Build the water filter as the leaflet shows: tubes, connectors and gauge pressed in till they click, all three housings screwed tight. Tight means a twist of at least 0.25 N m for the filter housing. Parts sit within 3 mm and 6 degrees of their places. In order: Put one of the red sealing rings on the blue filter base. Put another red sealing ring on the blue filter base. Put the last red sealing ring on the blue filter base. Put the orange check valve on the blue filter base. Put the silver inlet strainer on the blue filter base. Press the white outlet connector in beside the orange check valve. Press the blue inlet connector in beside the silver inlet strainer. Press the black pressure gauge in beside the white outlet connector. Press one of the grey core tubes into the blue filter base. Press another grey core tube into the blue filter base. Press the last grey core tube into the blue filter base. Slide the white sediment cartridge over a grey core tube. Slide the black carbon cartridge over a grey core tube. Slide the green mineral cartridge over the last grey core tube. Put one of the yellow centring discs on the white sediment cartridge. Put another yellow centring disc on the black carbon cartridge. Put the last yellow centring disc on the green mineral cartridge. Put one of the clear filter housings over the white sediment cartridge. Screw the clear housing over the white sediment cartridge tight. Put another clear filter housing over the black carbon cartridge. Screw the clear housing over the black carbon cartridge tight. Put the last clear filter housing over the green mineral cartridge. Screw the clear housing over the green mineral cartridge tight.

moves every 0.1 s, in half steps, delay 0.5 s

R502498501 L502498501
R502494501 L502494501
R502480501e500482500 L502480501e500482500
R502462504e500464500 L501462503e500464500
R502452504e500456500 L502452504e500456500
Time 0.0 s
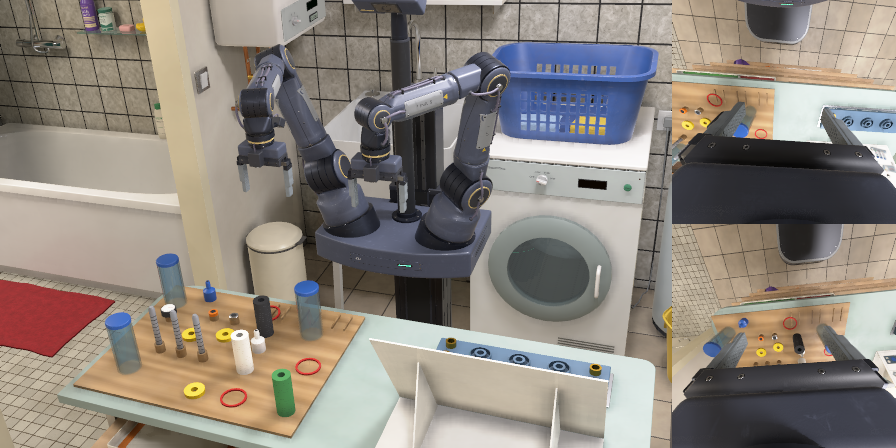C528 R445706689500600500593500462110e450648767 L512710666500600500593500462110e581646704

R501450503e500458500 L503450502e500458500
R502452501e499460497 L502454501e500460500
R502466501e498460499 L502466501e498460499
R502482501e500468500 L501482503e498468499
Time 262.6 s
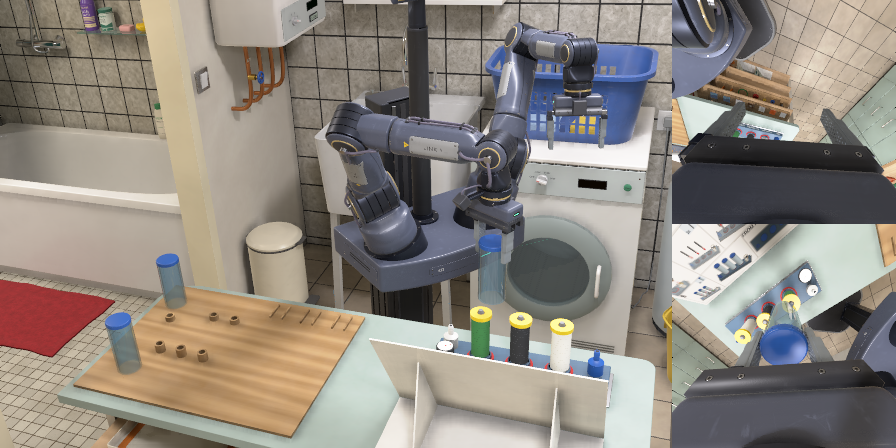C528 R572707598500600500432499573057e503649634 L638697704498598480599500489110e622652791

R565514474500470500500
R549534480498480499500
R528540487498488499500
R511534495498494499500
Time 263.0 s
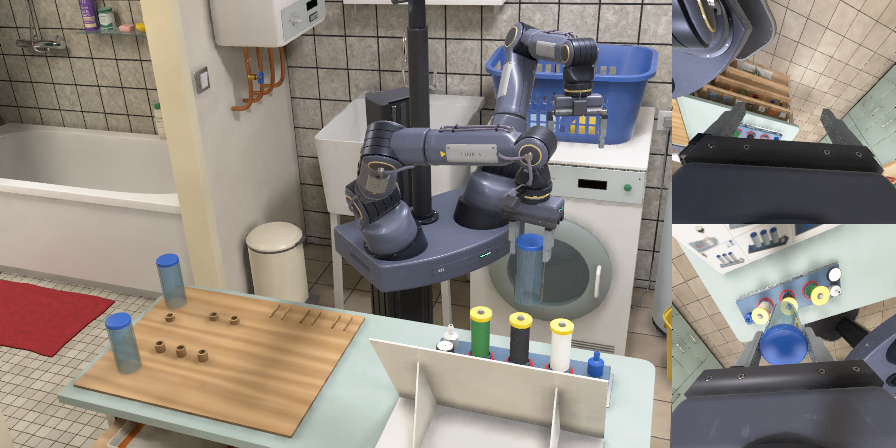C528 R588705591500600500416500555057e517655628 L638697704498598480599500489110e622652791

R500520500
R497510501
hold
R498500503
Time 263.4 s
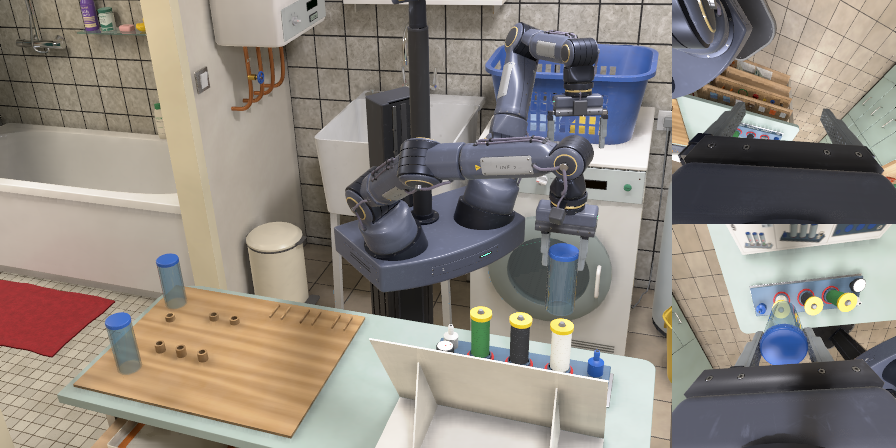C528 R602711586499600500407499536057e536666625 L638697704498598480599500489110e622652792

hold
hold
hold
hold
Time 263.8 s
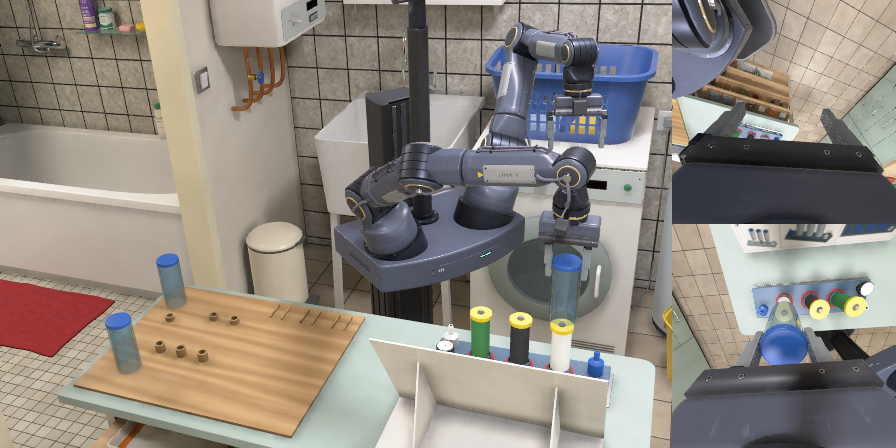C528 R603714585500600500407500535057e535667624 L638697704498598480599500489110e622652792

hold
R496496502
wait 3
R496506502
R497514505
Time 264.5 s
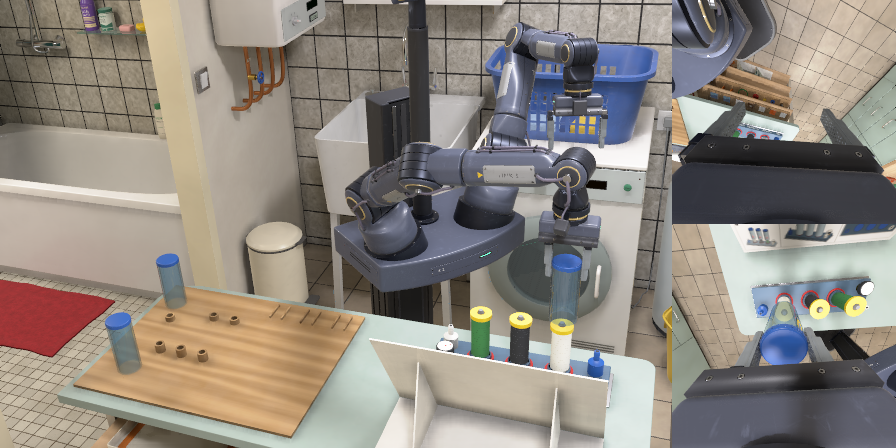C528 R603714586500600500407500535057e535666624 L638697704498598480599500489110e622652792

R498516503
R497514501
R497508501
hold
hold
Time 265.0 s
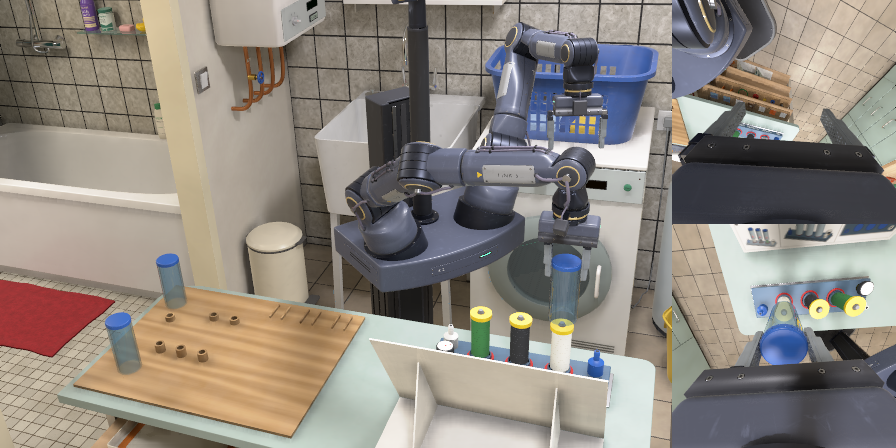C528 R602715586500600500406500535057e535666624 L638697704498598480599500489110e622652792

R499498502
R501500503
R501508503
R498514503
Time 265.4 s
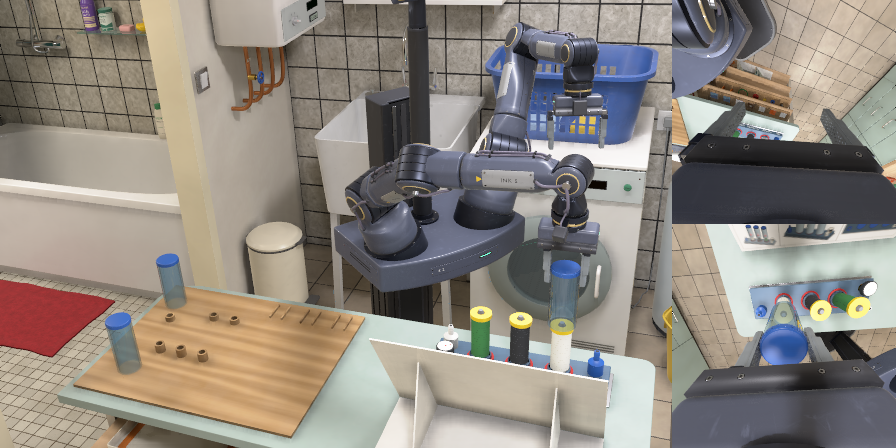C528 R602718586500600500407500536057e534667623 L638697704498598480599500489110e622652792

R496516502500496500500
R497512501501490498500
R497514501501480498500e495514489
R497516501500472500500
R497518501500466500500
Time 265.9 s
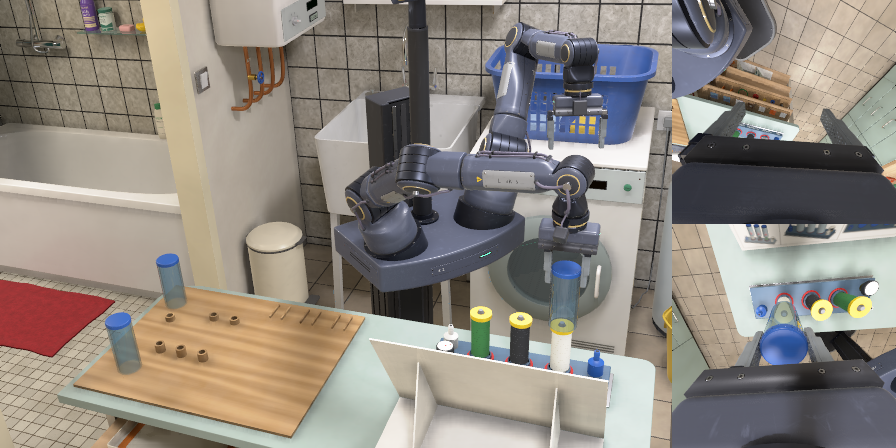C528 R603720586500600500407500535057e534667623 L638697704498598480599500489110e622652792

R498518503500464500500
R498520503500464500500
R498520499498462499500
R498518499498462499500
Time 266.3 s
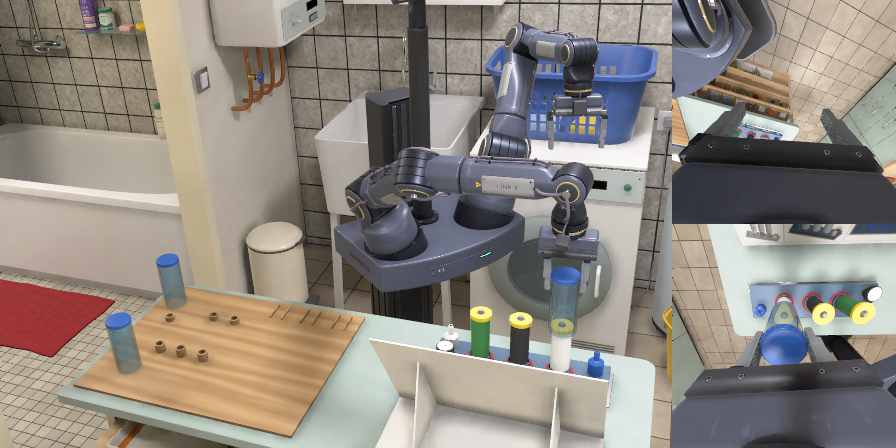C528 R603724586500600500403500525057e532670621 L638697704498598480599500489110e622652792

R497516501500462500500
R499518502500462500500
R499520502500464500500
R496518502500464500500
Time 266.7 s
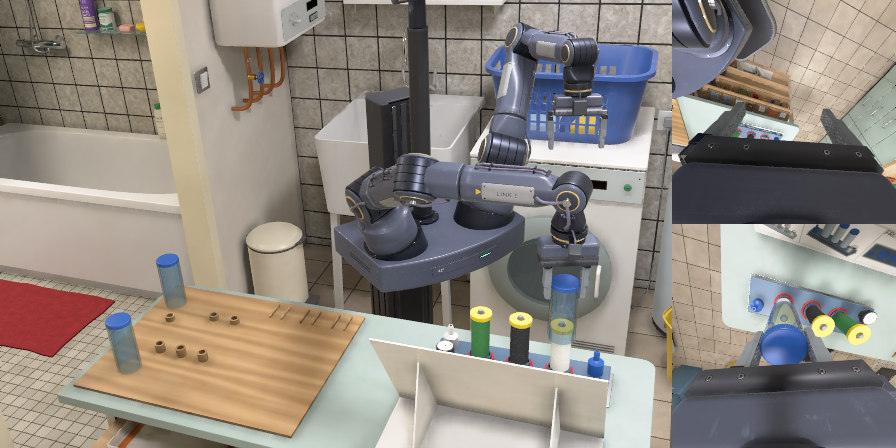C528 R603728586500600500400500501057e532671620 L638697704498598480599500489110e622652792

R496516502500462500500
R497518501500462500500
R498518499500464500500e498520489
R497518501500464500500
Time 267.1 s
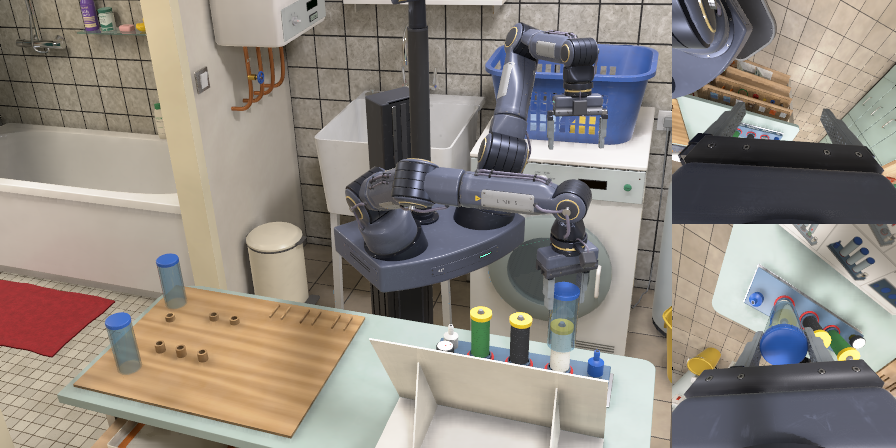C528 R603732586500600500404500472057e531673619 L638697704498598480599500489110e622652792

R496518502500464500500
R498516503500466500500
R499514502500472500500
R497516501501482498500
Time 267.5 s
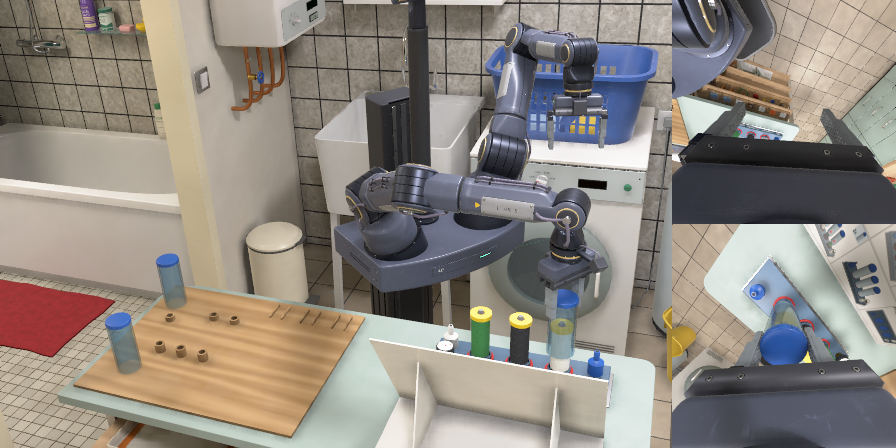C528 R603737586500600500416500446057e531675617 L638697704498598480599500489110e622652792

R497518501501492498500
R497518501
R499516502
R499510502
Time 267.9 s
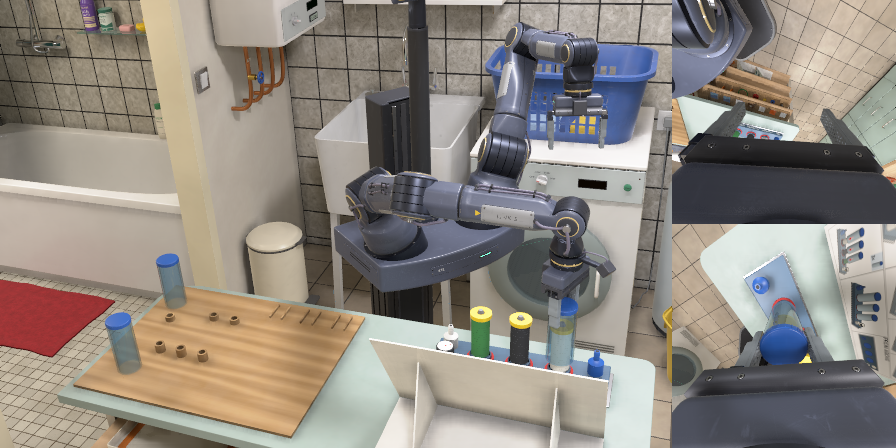C528 R603741586500600500434500425057e530679616 L638697704498598480599500489110e622652792

hold
R499500502500500500500
hold
R499500502500506500500
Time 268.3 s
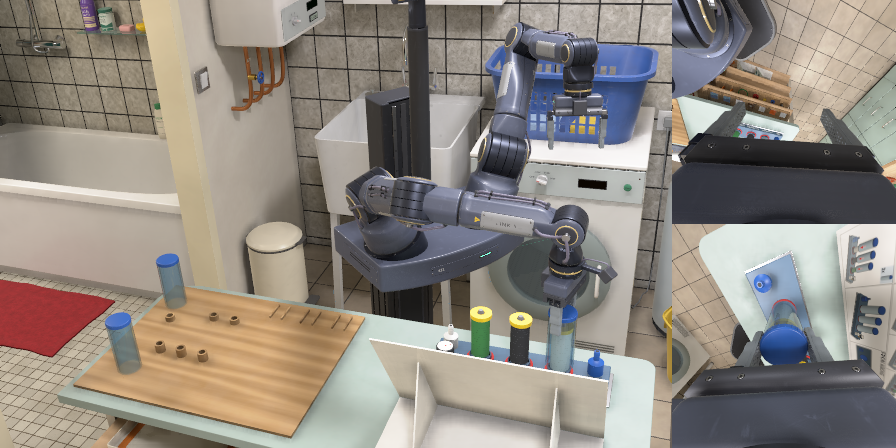C528 R602746586500600500441500420057e530681614 L638697704498598480599500489110e622652792

R499500502500544500500
R499500502500586500500
R499500502500604500500e501492506
R498500503500606500500
R498500503500606500500
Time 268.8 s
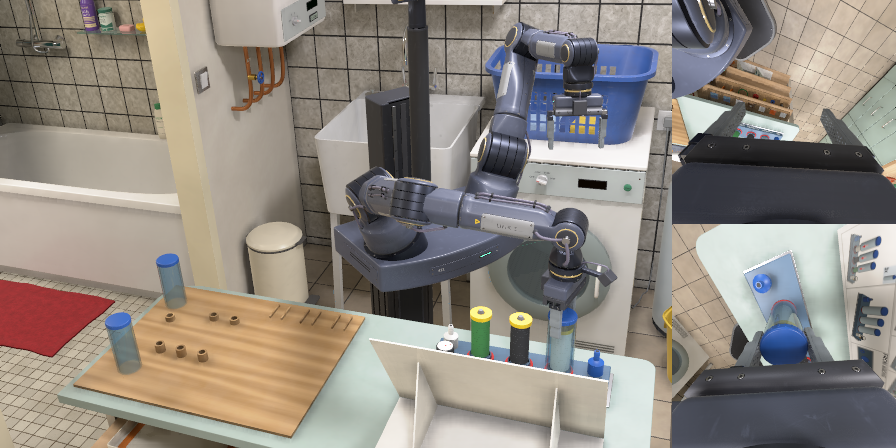C528 R602747586500600500441500420057e530681614 L638697704498598480599500489110e622652792

R498500503500610500500
R498500503500606500500
R498502503500606500500e506492506
R498500503500606500500
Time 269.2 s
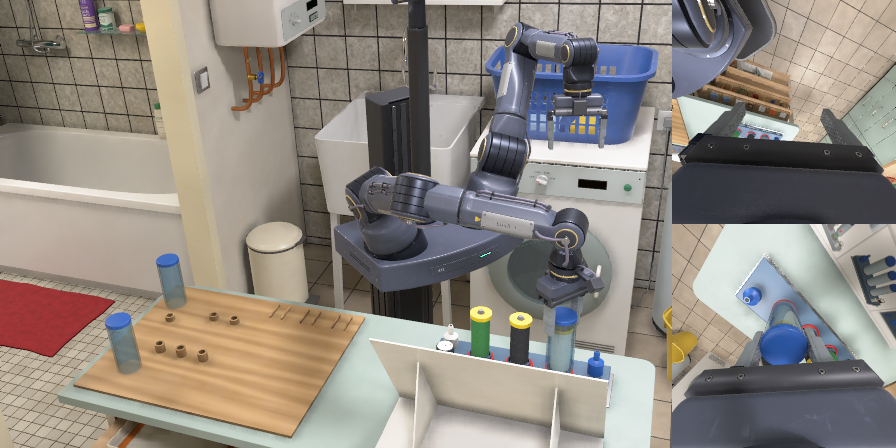C528 R602747586500600500405500470057e530679616 L638697704498598480599500489110e622652791

R498500503500608500500
R498502503500606500500
R498502503500606500500
R498502503500606500500e509490508
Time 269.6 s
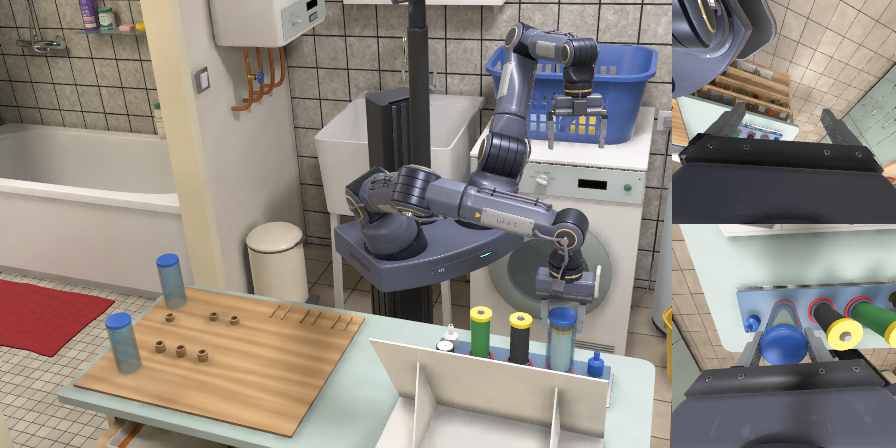C528 R602747586500600500409500541057e532676618 L638697704498598480599500489110e622652792

R498502503500608500500
R499502502500604500500
R499502502500606500500
R499502502500606500500
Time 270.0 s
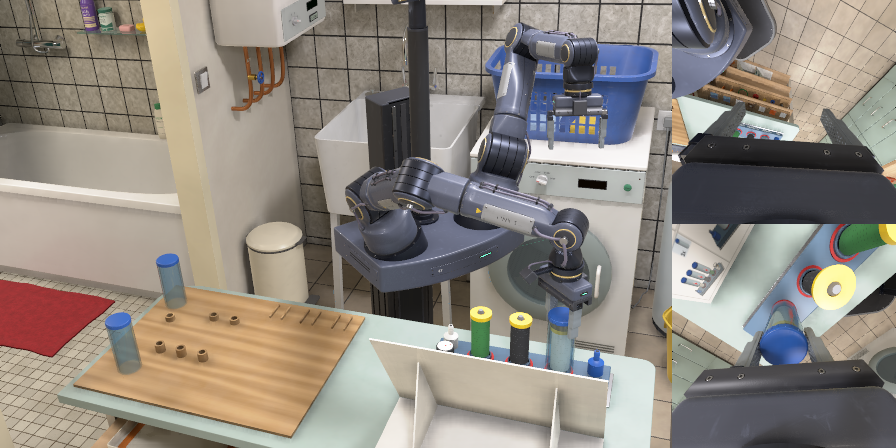C528 R602747586500600500468500595057e533673620 L638697704498598480599500489110e622652792

R499502502500608500500e511492509
R499502502500606500500
R499502502500608500500
R499502502500608500500
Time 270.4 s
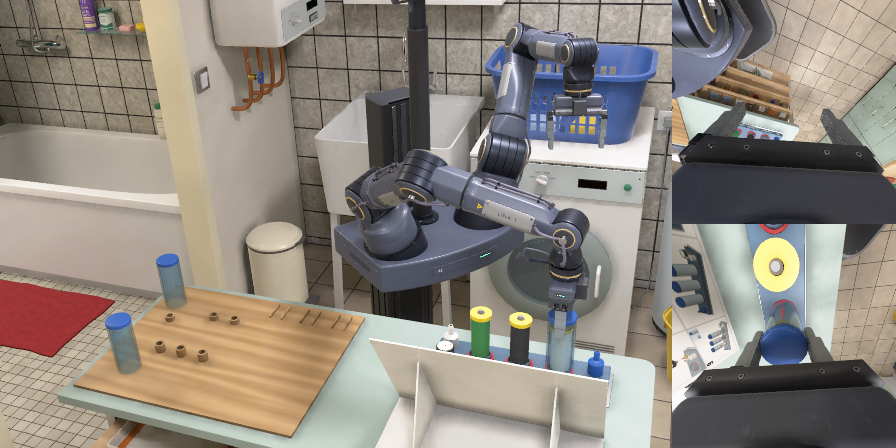C528 R602747586500600500547500588057e535670622 L638697704498598480599500489110e622652792

R498502503500604500500
R499502502500606500500
R499502502500606500500e512494511
R499502502500606500500
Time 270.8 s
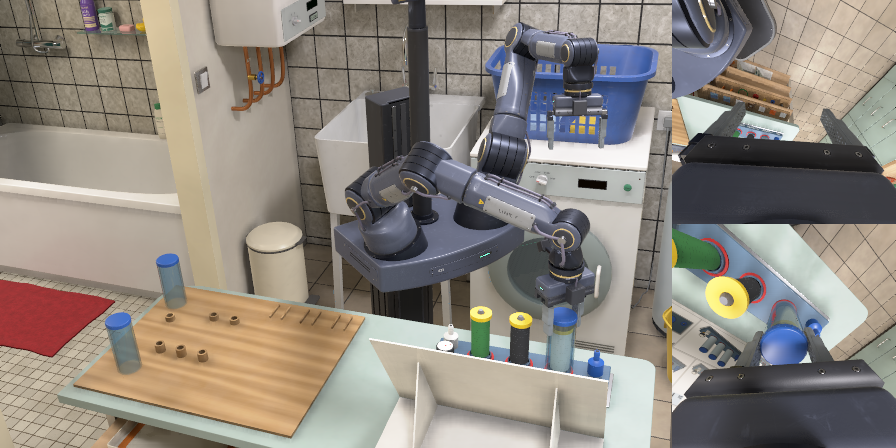C528 R603747586500600500599500516057e538666626 L638697704498598480599500489110e622652791

R499502502500608500500
R499502502500608500500
R499502502500606500500
R499502502500606500500
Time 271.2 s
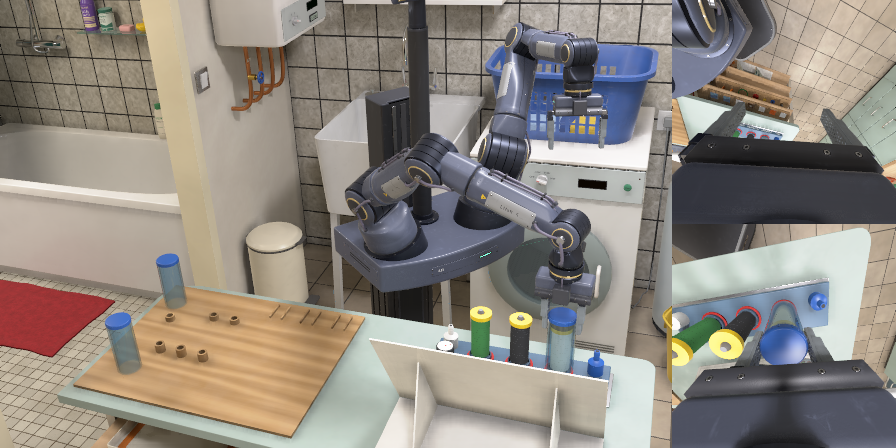C528 R603747586500600500580500440057e541664629 L638697704498598480599500489110e622652791

R499502502500602500500
R499502502500580500500
R498504503500558500500e524496521
R498504503500546500500e551496546
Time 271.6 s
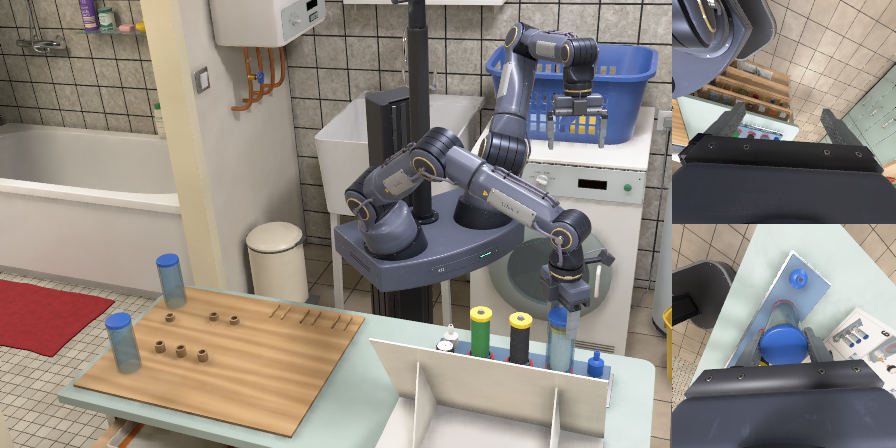C528 R603747586500600500520500402057e544663632 L638697704498598480599500489110e622652791

R498504503500542500500e575504564
R498504503500538500500e578516564
R499502502500524500500e552516542
hold
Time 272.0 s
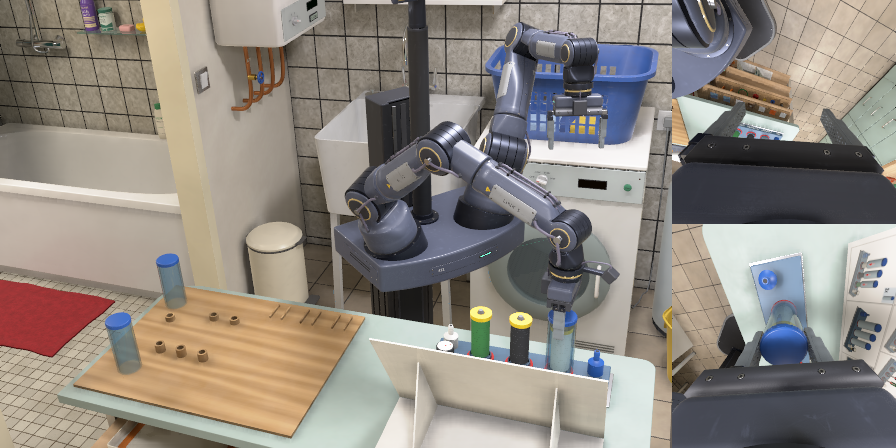C528 R603747586500600500451500413057e548661635 L638697704498598480599500489110e622652791

hold
hold
R499502502500498500514
R499502502500498500513
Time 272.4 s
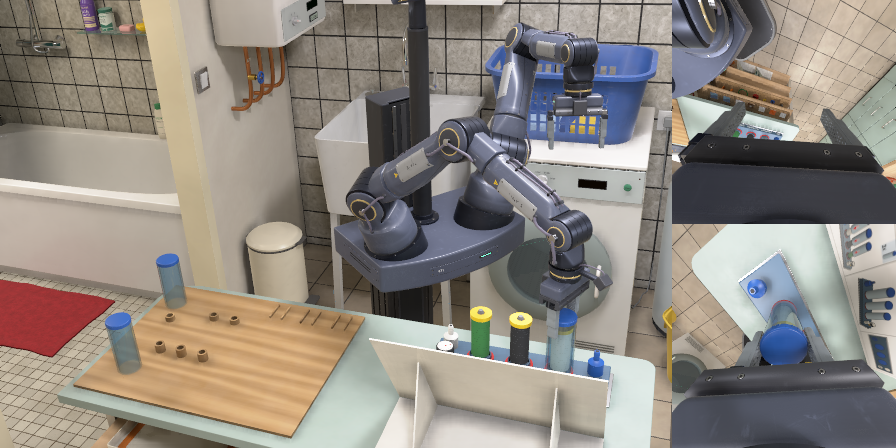C528 R602747586500600500425500434057e561662647 L638697704498598480599500489110e622652791

hold
hold
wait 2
R496498502500492500500
R497498501500456500500
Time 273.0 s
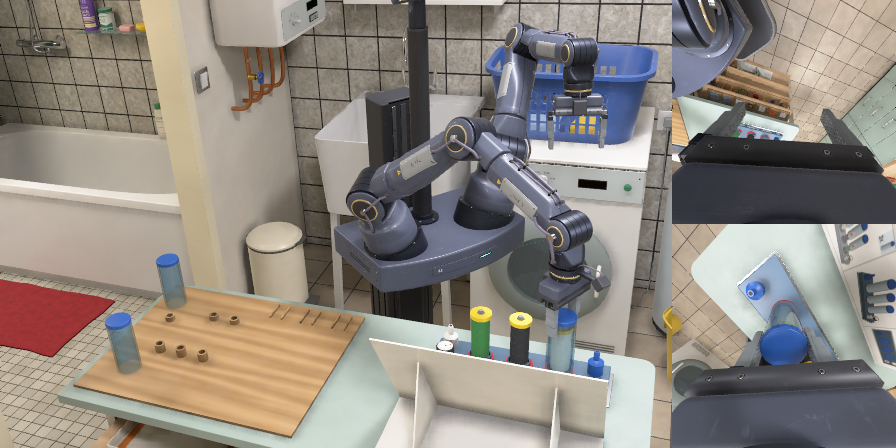C528 R603747586500600500422500437057e563663649 L638697704498598480599500489110e622652791

R497498501500416500500
R497498501498398499500
R497498501500396500500
R497498501500398500500
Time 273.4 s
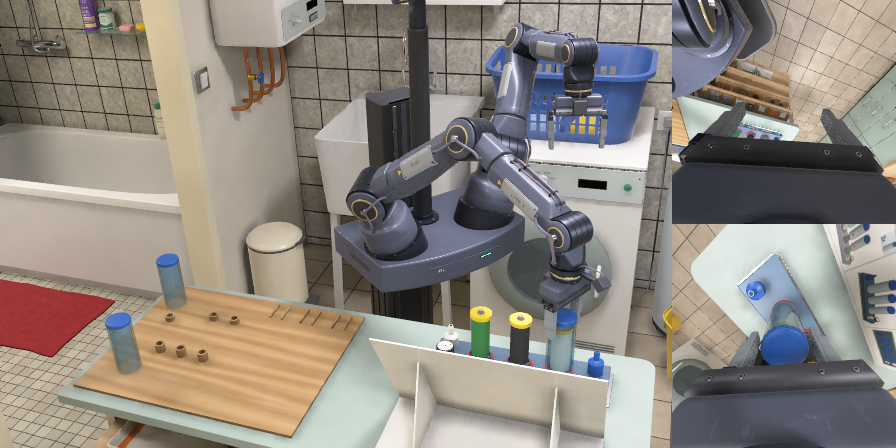C528 R603748586500600500423500436070e563663649 L638697704498598480599500489110e622652792

R497500501500394500500
R496498502500396500500
R497498501500394500500
R497500501500396500500
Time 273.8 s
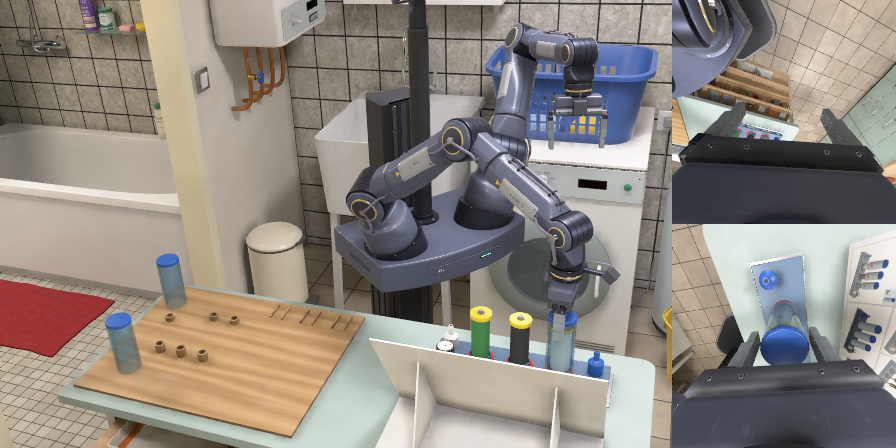C528 R603748586500600500466500406070e560662647 L638697704498598480599500489110e622652792

R497500501500396500500
R497498501500396500500
R499498502500394500500
R499498502502396501500
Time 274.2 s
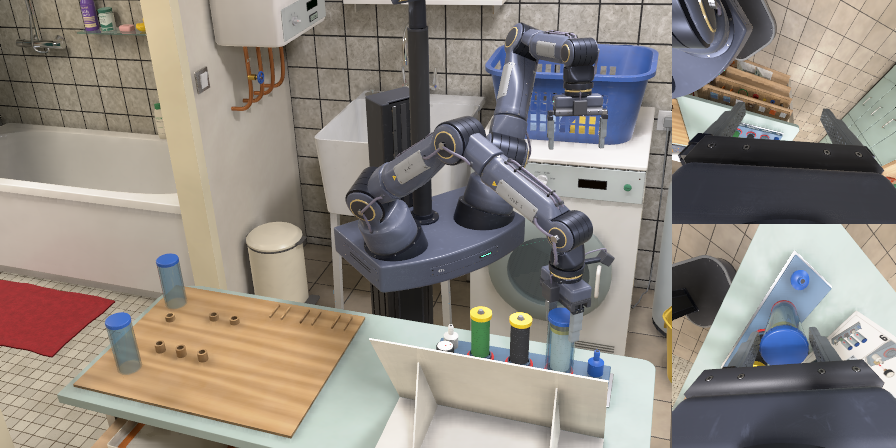C528 R603748586500600500543500410070e556661643 L638697704498598480599500489110e622652792

R496498502502396501500
R497500501500394500500
R497500501500396500500
R499498502500396500500
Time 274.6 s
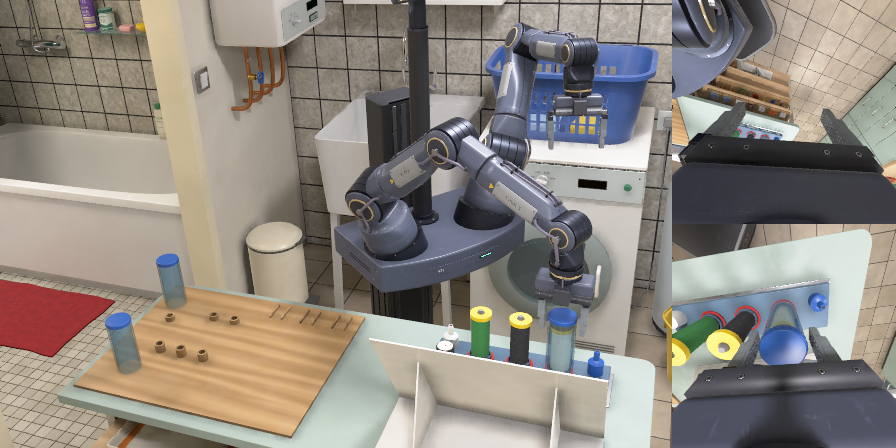C528 R603748586500600499597500477070e551661638 L638697704498598480599500489110e622652792

R499496502500396500500
R496498502500394500500
R497498501500396500500
R497498501500396500500
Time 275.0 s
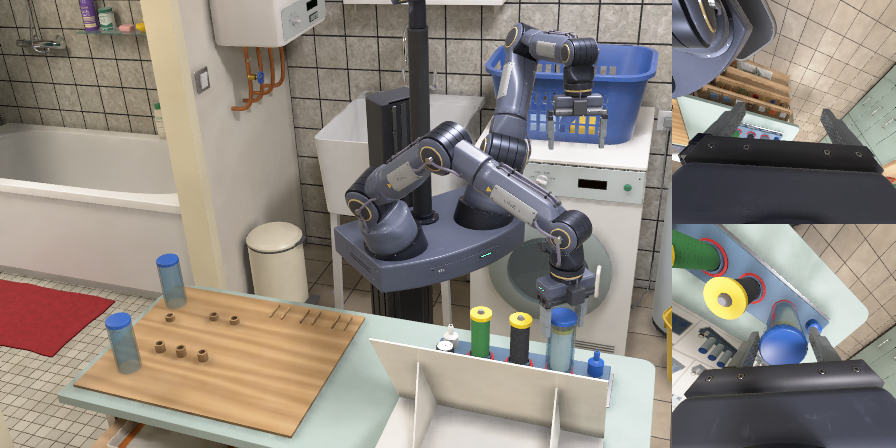C528 R603748586500600500589500546070e548662635 L638697704498598480599500489110e622652792

R499498502500398500500
R497498501500398500500
R497498501500396500500
R497500501500394500500
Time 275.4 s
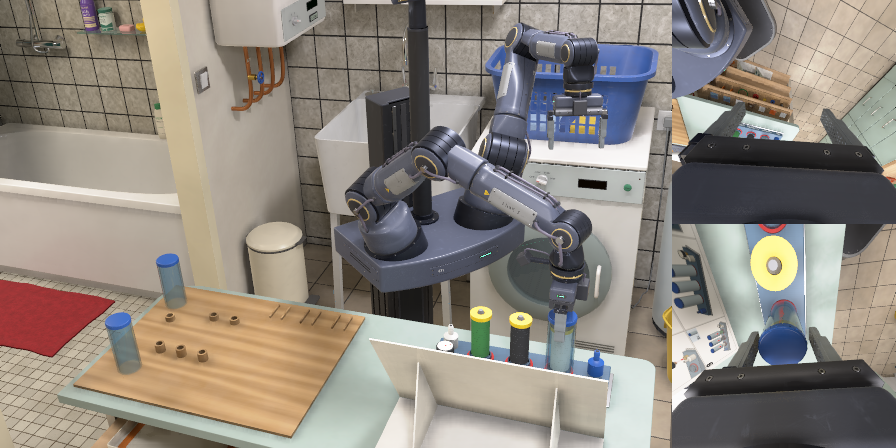C528 R603748586500600500519500598070e543663631 L638697704498598480599500489110e622652792

R497500501500396500500
R499498502500396500500
R499498502500396500500
R499498502500394500500
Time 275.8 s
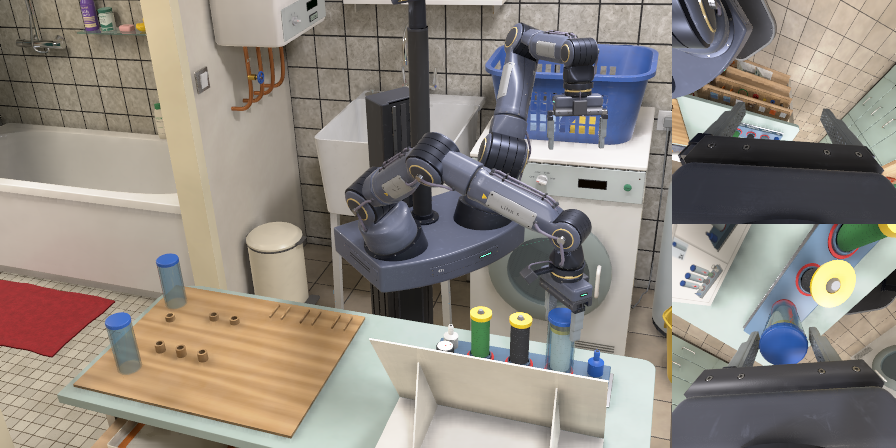C528 R603747586500600500453500588070e541665628 L638697704498598480599500489110e622652792

R497500501500396500500
R497498501500398500500
R499498502501404498500
R499498502501442498500
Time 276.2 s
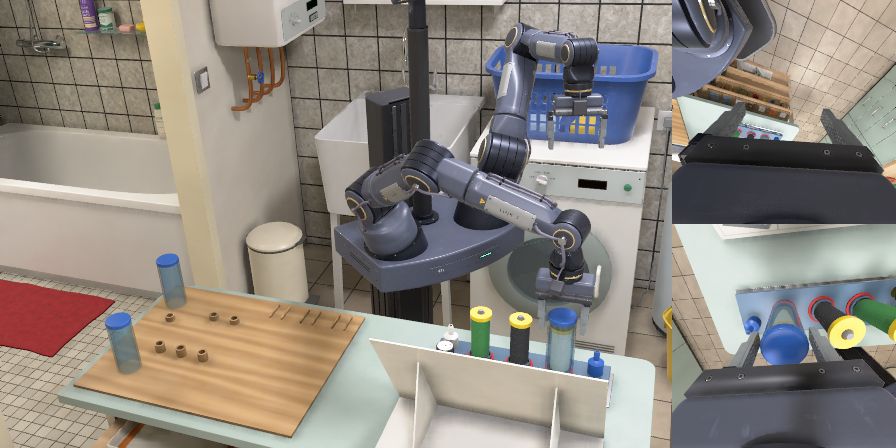C528 R603747586500600500404500527070e538667625 L638697704498598480599500489110e622652792

R496498502500480500500
hold
R499500502500500500496
hold
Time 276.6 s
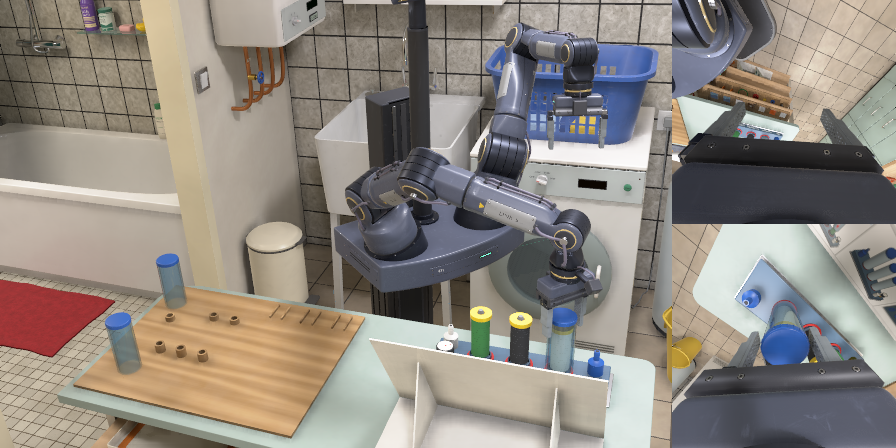C528 R603747586499600500414499449070e536670622 L638697704498598480599500489110e622652792

hold
R497498501
R497498501500500500505
R497498501500500500505
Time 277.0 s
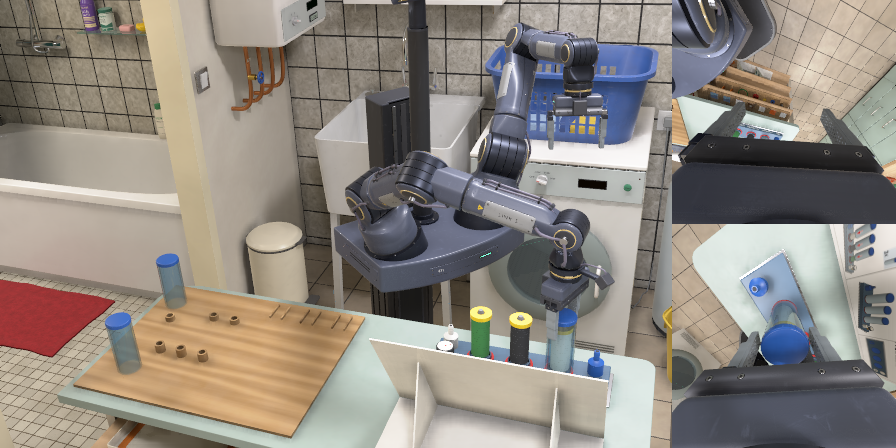C528 R603747586500600500431500428070e535671621 L638697704498598480599500489110e622652792

R499498502500500500505
R499498502498500499505
R498498503498500499505
R499498504500500500505
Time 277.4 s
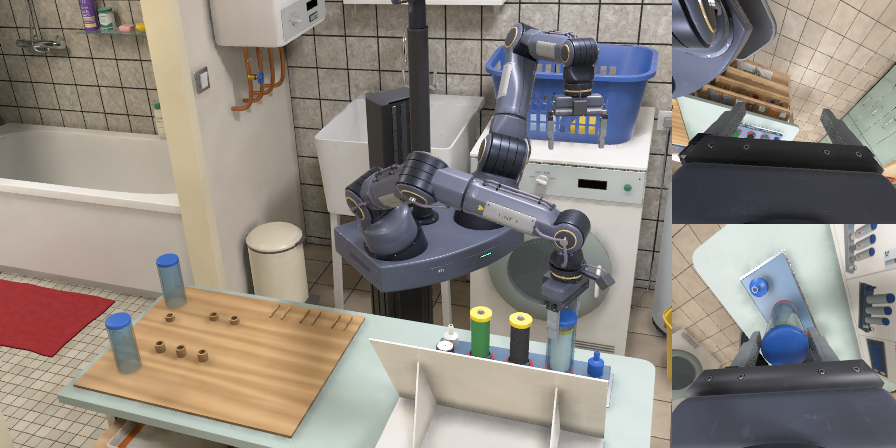C528 R603747586500600500431500428066e535671621 L638697704498598480599500489110e622652792

hold
hold
R499498504500546500500
R499498504500590500500
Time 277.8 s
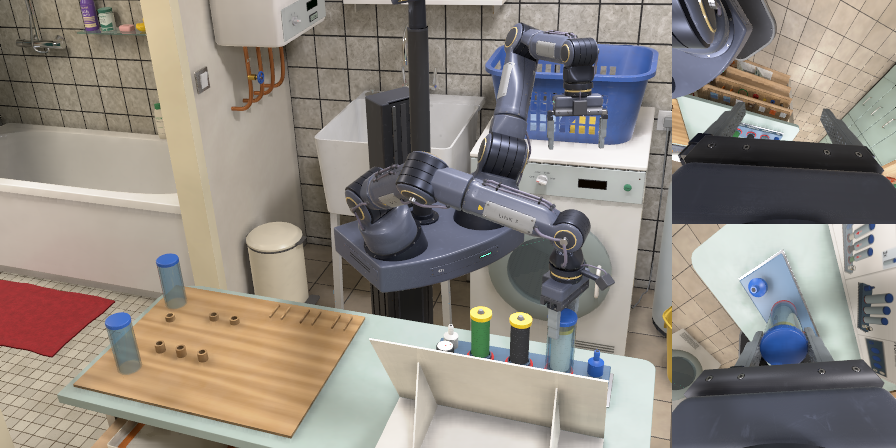C528 R603747586500600500430500428057e535671621 L638697704498598480599500489110e622652791

R499498504500602500500
R499500504500604500500
R501500506500606500500
R501500506500606500500
R501500506501608498500
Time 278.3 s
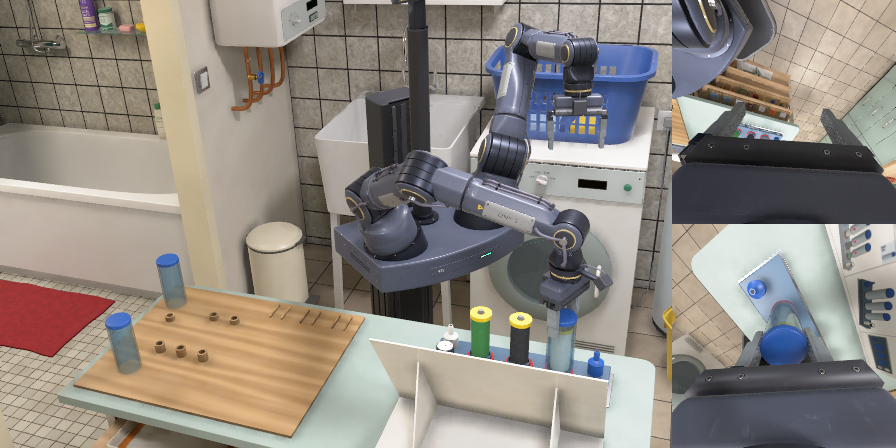C528 R603747586500600500421500439057e535670622 L638697704498598480599500489110e622652792

R501500506500606500500
R502500504500606500500
R502500504500606500500
R502500504500604500500
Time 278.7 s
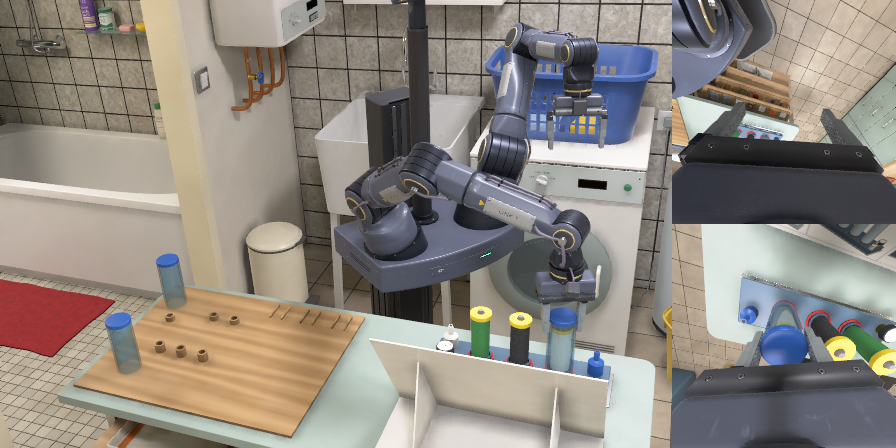C528 R602747586500600500403500523057e538667625 L637697704498598480599500489110e622652792

R502500504500604500500
R502500504500608500500
R502500504500606500500
R502500504500608500500
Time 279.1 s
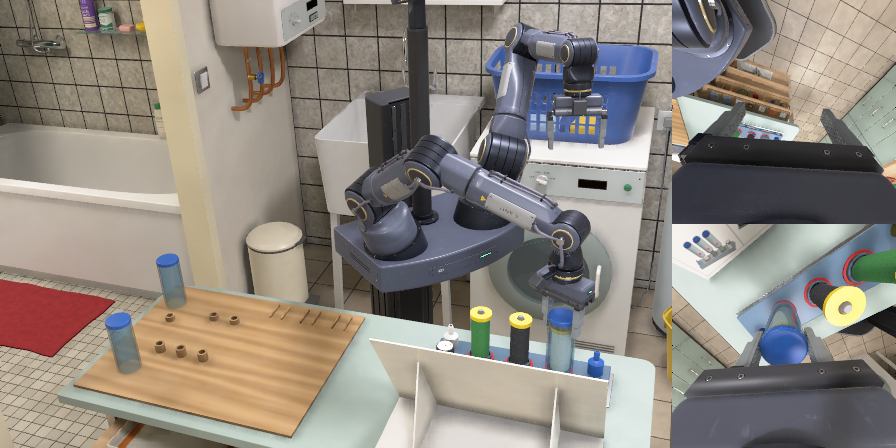C528 R602748586500600500449500586057e541665629 L637697704498598480599500489110e622652791

R502500504500606500500
R502500504500604500500
R502500501500608500500
R502500501500608500500
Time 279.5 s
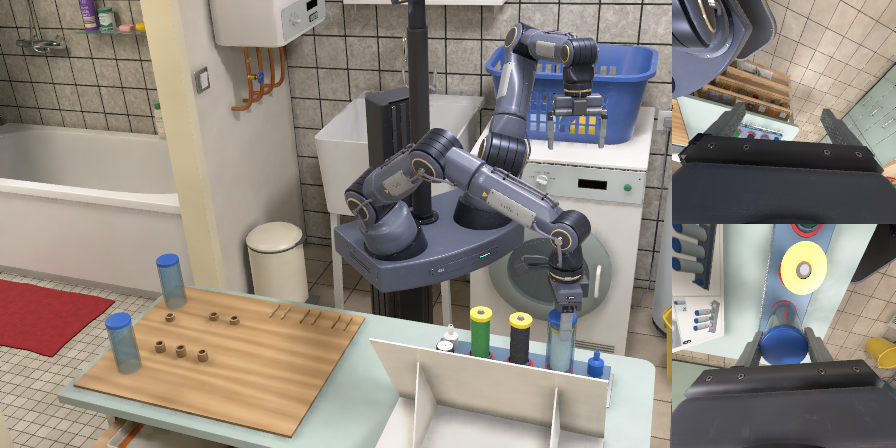C528 R602748586500600500515500599057e544663631 L637697704498598480599500489110e622652791

R502500501500606500500
R502500501500606500500
R502500501500606500500
R500500500500606500500
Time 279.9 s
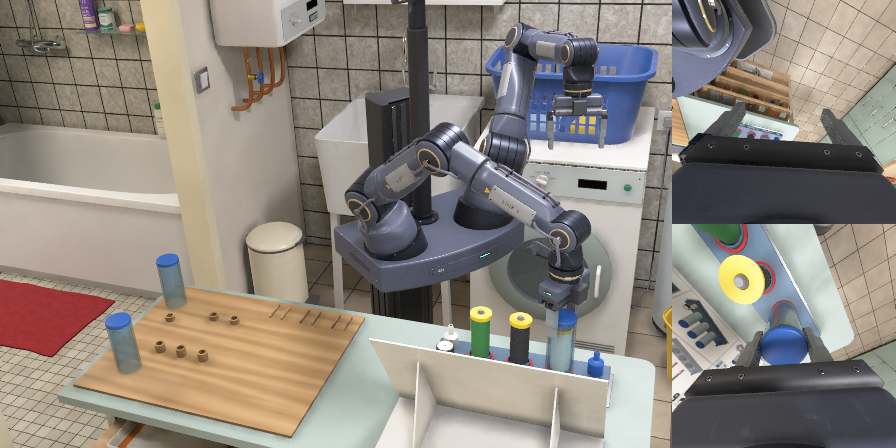C528 R602748586500600500587500549057e548661636 L638697704498598480599500489110e622652791

R500500500500606500500
R499500502500608500500
R499500502500606500500
R499502502500604500500
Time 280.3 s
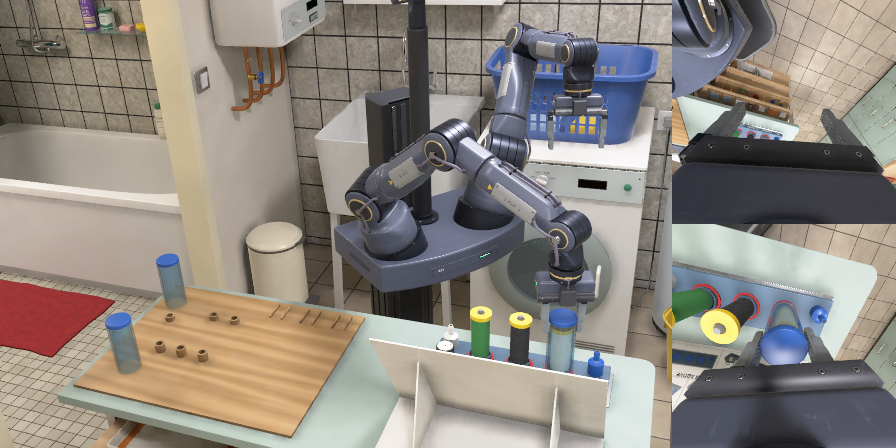C528 R603748586500600500598500481057e551661639 L638697704498598480599500489110e622652791

R499502502500604500500
R499502502500604500500
R499502504500604500500
R499502504502606501500
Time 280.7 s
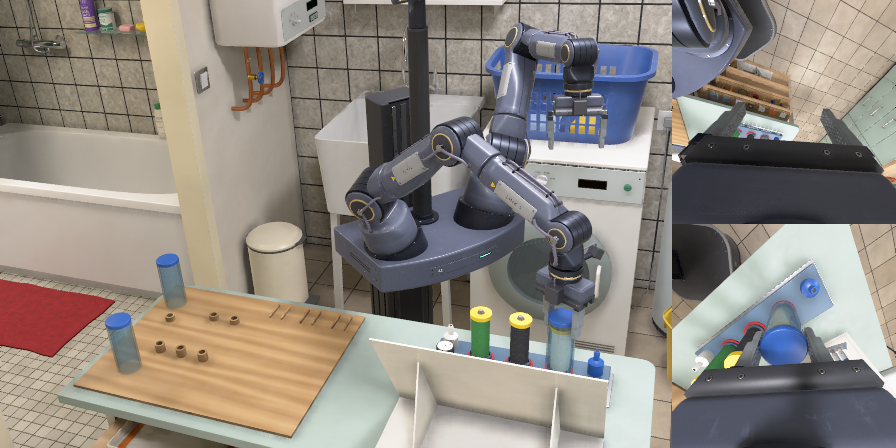C528 R603748586501600500554500416057e556661642 L638697704498598480599500489110e622652791

R499502504502598501500
R499502504500562500500
R499500504500522500500
hold
